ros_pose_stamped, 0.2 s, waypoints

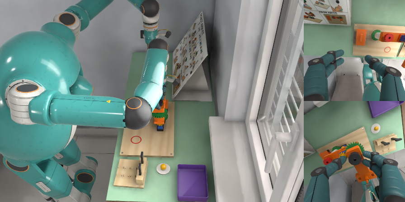R 440 24 228, 0 0 -100, -37 -93 0, 38, tips 0 -28 145, 12 27 146, -12 27 146. L 397 270 261, 0 0 -100, 0 -100 0, 50, tips 0 34 145, 12 -33 146, -12 -33 146. Base. Camera 494 -1020 1114, -6 76 -65, 100 6 -3
right_pose: {position: {x: 0.4398, y: 0.0238, z: 0.2278}, orientation: {x: 0.982, y: -0.188, z: 0.000, w: 0.000}}
right_gripper: {position: 0.0382}
right_thumb: {thumb_x: 0.0000, thumb_y: -0.0282, thumb_z: 0.1454}
right_index: {index_x: 0.0115, index_y: 0.0274, index_z: 0.1461}
right_middle: {middle_x: -0.0115, middle_y: 0.0269, middle_z: 0.1464}
left_pose: {position: {x: 0.3972, y: 0.2697, z: 0.2611}, orientation: {x: -1.000, y: 0.002, z: 0.001, w: 0.000}}
left_gripper: {position: 0.0502}
left_thumb: {thumb_x: 0.0000, thumb_y: 0.0341, thumb_z: 0.1449}
left_index: {index_x: 0.0115, index_y: -0.0329, index_z: 0.1462}
left_middle: {middle_x: -0.0115, middle_y: -0.0333, middle_z: 0.1465}
base: {forward: 0.0000, left: 0.0000, turn_left: 0.000}

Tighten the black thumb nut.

right_pose: {position: {x: 0.4400, y: 0.0229, z: 0.2275}, orientation: {x: 0.987, y: -0.160, z: 0.001, w: 0.000}}
right_gripper: {position: 0.0390}
right_thumb: {thumb_x: 0.0000, thumb_y: -0.0289, thumb_z: 0.1451}
right_index: {index_x: 0.0115, index_y: 0.0275, index_z: 0.1461}
right_middle: {middle_x: -0.0115, middle_y: 0.0268, middle_z: 0.1463}
left_pose: {position: {x: 0.3975, y: 0.2688, z: 0.2611}, orientation: {x: -1.000, y: 0.002, z: 0.001, w: 0.000}}
left_gripper: {position: 0.0504}
left_thumb: {thumb_x: 0.0000, thumb_y: 0.0350, thumb_z: 0.1449}
left_middle: {middle_x: -0.0115, middle_y: -0.0336, middle_z: 0.1465}
base: {forward: 0.0002, left: -0.0003, turn_left: 0.000}
